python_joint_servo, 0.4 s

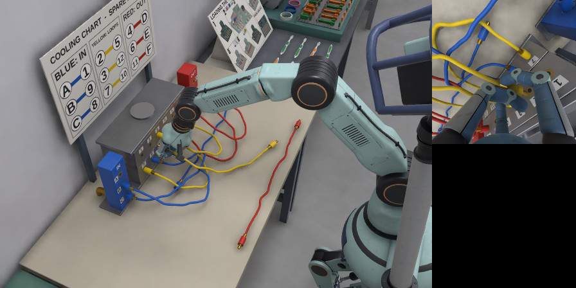R joints -9 30 80 -6 40 9, 637 92 973, 36 2 -93, 93 5 36, 16, tips 0 29 101, 9 -3 129, -10 -2 130. Torso joints 240. Base. Camera 89 896 2014, 30 -63 -72, -91 -42 -1
arm.servo_j([-0.157, 0.531, 1.397, -0.098, 0.690, 0.158])
arm.gripper.move(0.016)
arm.move_thumb(0.000, 0.029, 0.101)
arm.move_index(0.009, -0.003, 0.129)
arm.move_middle(-0.010, -0.002, 0.130)
torso.move(0.240)
base.move(0.000, 0.000, 0.000)

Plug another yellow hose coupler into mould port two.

arm.servo_j([-0.167, 0.632, 1.224, -0.124, 0.840, 0.294])
arm.gripper.move(0.001)
arm.move_thumb(0.000, 0.029, 0.102)
arm.move_index(-0.006, -0.004, 0.120)
arm.move_middle(0.005, -0.003, 0.120)
